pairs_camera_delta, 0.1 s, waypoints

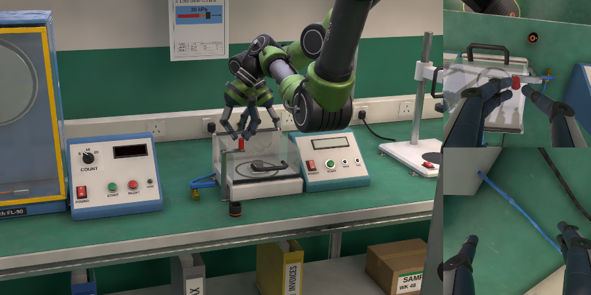R 133 -60 1746, 0 94 34, -87 -17 47, 126, tips 0 -75 146, 12 74 147, -12 74 147. L 52 -36 1397, 0 94 34, -97 9 -24, 13, tips 0 16 145, 12 -15 145, -12 -14 145. Camera 636, 0 -94 -34

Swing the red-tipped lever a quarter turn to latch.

R: position x=+0 y=+0 z=+0 rotation rx=+0.1 ry=+0.0 rz=+0.0 | L: position x=+0 y=-16 z=-5 rotation rx=-0.1 ry=+0.1 rz=+0.2 grip=+6 thumb thumb_x=+0 thumb_y=+4 thumb_z=+1 index index_x=+0 index_y=-4 index_z=+0 middle middle_x=+0 middle_y=-4 middle_z=+1
